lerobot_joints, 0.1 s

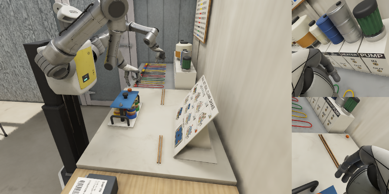R joints 130 26 -119 144 36 -54 136, 384 95 183, 2 -1 -100, 84 54 2, 40, tips 14 23 134, 26 79 135, 7 79 135, -11 44 71. L joints 106 97 -108 110 -111 72 -94, 543 485 222, 0 0 -100, -67 -74 0, 19, tips 16 -26 123, 17 -76 123, 7 -47 80, -11 -43 71. Torso joints 702. Base. Camera 616 -868 583, -13 88 -46, 99 14 -2
{"right_j1.pos": 129.7, "right_j2.pos": 26.1, "right_j3.pos": -118.9, "right_j4.pos": 144.1, "right_j5.pos": 36.4, "right_j6.pos": -53.5, "right_j7.pos": 136.3, "right_grip.pos": 38, "right_thumb_x.pos": 14.0, "right_thumb_y.pos": 22.6, "right_thumb_z.pos": 134.0, "right_index_x.pos": 26.1, "right_index_y.pos": 78.6, "right_index_z.pos": 135.4, "right_middle_x.pos": 6.6, "right_middle_y.pos": 78.5, "right_middle_z.pos": 134.9, "right_ring_x.pos": -11.2, "right_ring_y.pos": 43.7, "right_ring_z.pos": 71.2, "left_j1.pos": 106.2, "left_j2.pos": 97.0, "left_j3.pos": -108.3, "left_j4.pos": 110.2, "left_j5.pos": -110.8, "left_j6.pos": 72.4, "left_j7.pos": -94.1, "left_grip.pos": 19, "left_thumb_x.pos": 15.6, "left_thumb_y.pos": -25.7, "left_thumb_z.pos": 122.6, "left_index_x.pos": 17.1, "left_index_y.pos": -75.9, "left_index_z.pos": 123.4, "left_middle_x.pos": 6.9, "left_middle_y.pos": -46.8, "left_middle_z.pos": 80.1, "left_ring_x.pos": -10.6, "left_ring_y.pos": -43.4, "left_ring_z.pos": 71.2, "t1.pos": 701.7, "forward.pos": 0.0, "left.pos": 0.0, "turn_left.pos": 0.0}

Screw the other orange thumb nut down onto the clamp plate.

{"right_j1.pos": 129.3, "right_j2.pos": 26.3, "right_j3.pos": -119.2, "right_j4.pos": 143.5, "right_j5.pos": 36.3, "right_j6.pos": -53.0, "right_j7.pos": 135.8, "right_grip.pos": 39, "right_thumb_x.pos": 13.7, "right_thumb_y.pos": 22.7, "right_thumb_z.pos": 134.0, "right_index_x.pos": 26.1, "right_index_y.pos": 78.7, "right_index_z.pos": 135.5, "right_middle_x.pos": 6.6, "right_middle_y.pos": 78.5, "right_middle_z.pos": 135.0, "right_ring_x.pos": -11.2, "right_ring_y.pos": 43.8, "right_ring_z.pos": 70.6, "left_j1.pos": 105.9, "left_j2.pos": 96.2, "left_j3.pos": -108.4, "left_j4.pos": 109.4, "left_j5.pos": -110.6, "left_j6.pos": 72.0, "left_j7.pos": -94.2, "left_grip.pos": 19, "left_thumb_x.pos": 15.8, "left_thumb_y.pos": -25.5, "left_thumb_z.pos": 122.6, "left_index_x.pos": 17.4, "left_index_y.pos": -75.6, "left_index_z.pos": 123.4, "left_middle_x.pos": 6.9, "left_middle_y.pos": -46.8, "left_middle_z.pos": 79.9, "left_ring_x.pos": -10.6, "left_ring_y.pos": -43.3, "left_ring_z.pos": 70.7, "t1.pos": 701.6, "forward.pos": -0.6, "left.pos": 0.0, "turn_left.pos": 0.0}
